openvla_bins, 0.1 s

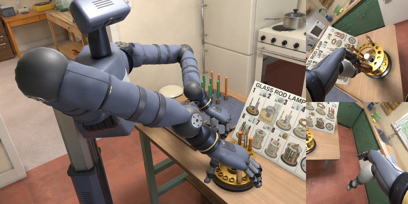R 200 196 734, 11 86 49, 99 -8 -8, 96, tips 15 -12 123, 21 106 124, 4 106 125, -13 107 122, -28 104 102. L 278 135 1160, 17 86 49, -91 -5 40, 4, tips 14 -37 125, 24 -58 126, 6 -53 125, -10 -43 56, -22 -42 51. Base. Camera 892, -11 -86 -49

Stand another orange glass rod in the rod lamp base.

128 128 128 128 128 128 255 128 128 128 128 128 128 128 128 128 128 128 128 128 128 128 128 128 128 128 128 128 23 128 129 128 128 127 128 128 127 128 128 128 128 128 128 128 128 128 128
